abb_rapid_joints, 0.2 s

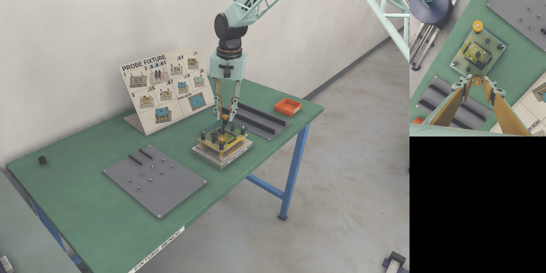R joints 17 49 82 0 49 46, 897 -261 119, 0 0 -100, 89 46 0, 35. Torso joints 155. Base. Camera 277 534 710, 55 -60 -57, -73 -68 1
MoveAbsJ [16.8,48.7,81.8,0.1,49.3,45.6], vmax, fine, tool0;
g_MoveTo 35.3;
Set_torso [155.0];
Set_base [0.0,0.0,0.0];

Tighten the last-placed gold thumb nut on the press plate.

MoveAbsJ [16.8,48.7,81.7,0.2,49.3,25.5], vmax, fine, tool0;
Set_base [0.0,-0.1,0.0];
